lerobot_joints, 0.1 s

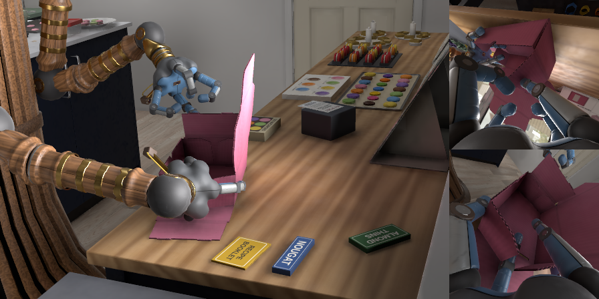R joints 44 33 -57 61 97 -96 -12, 634 -130 840, -23 92 -33, 97 25 0, 170, tips 0 -96 180, 32 6 190, 1 93 181, -20 1 187. L joints 6 -19 -13 137 20 -71 -41, 542 62 946, 66 -45 -60, -36 52 -78, 16, tips 0 1 179, 35 0 132, 0 -35 132, -34 0 132. Torso joints 417. Base. Camera 1238 -1340 1411, -38 86 -34, 92 39 -5
{"right_j1.pos": 43.7, "right_j2.pos": 33.2, "right_j3.pos": -57.2, "right_j4.pos": 60.7, "right_j5.pos": 97.1, "right_j6.pos": -96.5, "right_j7.pos": -11.7, "right_grip.pos": 87, "right_thumb_x.pos": 0.0, "right_thumb_y.pos": -96.5, "right_thumb_z.pos": 179.8, "right_index_x.pos": 31.7, "right_index_y.pos": 5.7, "right_index_z.pos": 190.0, "right_middle_x.pos": 0.6, "right_middle_y.pos": 93.0, "right_middle_z.pos": 181.2, "right_ring_x.pos": -19.6, "right_ring_y.pos": 1.4, "right_ring_z.pos": 186.6, "left_j1.pos": 5.9, "left_j2.pos": -19.4, "left_j3.pos": -13.2, "left_j4.pos": 136.9, "left_j5.pos": 19.9, "left_j6.pos": -70.5, "left_j7.pos": -40.9, "left_grip.pos": 8, "left_thumb_x.pos": 0.0, "left_thumb_y.pos": 1.4, "left_thumb_z.pos": 179.5, "left_index_x.pos": 34.7, "left_index_y.pos": -0.2, "left_index_z.pos": 131.8, "left_middle_x.pos": 0.3, "left_middle_y.pos": -34.7, "left_middle_z.pos": 131.9, "left_ring_x.pos": -34.3, "left_ring_y.pos": 0.1, "left_ring_z.pos": 131.8, "t1.pos": 416.9, "forward.pos": 0.0, "left.pos": 0.0, "turn_left.pos": 0.0}

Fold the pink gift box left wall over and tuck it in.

{"right_j1.pos": 42.5, "right_j2.pos": 33.4, "right_j3.pos": -56.7, "right_j4.pos": 57.9, "right_j5.pos": 98.7, "right_j6.pos": -97.1, "right_j7.pos": -13.4, "right_grip.pos": 80, "right_thumb_x.pos": 0.0, "right_thumb_y.pos": -94.9, "right_thumb_z.pos": 180.2, "right_index_x.pos": 31.6, "right_index_y.pos": 5.8, "right_index_z.pos": 189.9, "right_middle_x.pos": 0.0, "right_middle_y.pos": 85.2, "right_middle_z.pos": 182.5, "right_ring_x.pos": -34.4, "right_ring_y.pos": 2.2, "right_ring_z.pos": 190.5, "left_j1.pos": 5.4, "left_j2.pos": -16.8, "left_j3.pos": -14.6, "left_j4.pos": 136.3, "left_j5.pos": 17.7, "left_j6.pos": -74.2, "left_j7.pos": -38.1, "left_grip.pos": 8, "left_thumb_x.pos": 0.0, "left_thumb_y.pos": -0.1, "left_thumb_z.pos": 178.4, "left_index_x.pos": 34.0, "left_index_y.pos": 0.2, "left_index_z.pos": 132.1, "left_middle_x.pos": 0.2, "left_middle_y.pos": -34.8, "left_middle_z.pos": 132.4, "left_ring_x.pos": -34.4, "left_ring_y.pos": 0.1, "left_ring_z.pos": 131.8, "t1.pos": 416.2, "forward.pos": -0.1, "left.pos": 0.0, "turn_left.pos": 0.0}
